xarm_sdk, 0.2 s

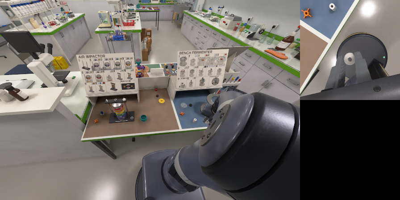R 254 -199 258, 11 -9 -99, -64 -77 0, 19. Base. Head -6 49. Camera 17 146 751, 65 -7 -75, -11 -99 0
arm.set_servo_cartesian([254.1, -198.7, 258.3, 180.0, -8.1, -39.7])
arm.set_gripper_position(146)
base.move(0.0, 0.0, 0.0)
head.move(-6.1, 49.0)

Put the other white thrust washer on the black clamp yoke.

arm.set_servo_cartesian([254.1, -198.9, 258.2, 180.0, -8.1, -39.7])
arm.set_gripper_position(108)
base.move(1.9, 16.5, 0.0)
